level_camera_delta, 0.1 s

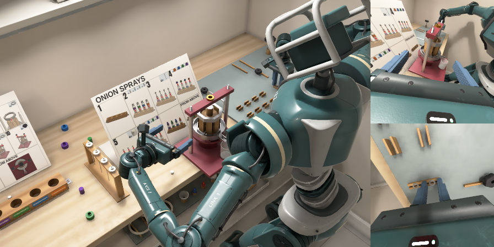R 380 1022 1384, 0 100 0, -64 0 77, 24. L -60 854 893, 57 21 79, 81 0 -58, 109. Base. Camera 1057, -2 67 74, 100 3 0

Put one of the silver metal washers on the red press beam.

R501503500500500500500 L500500500 B500500500
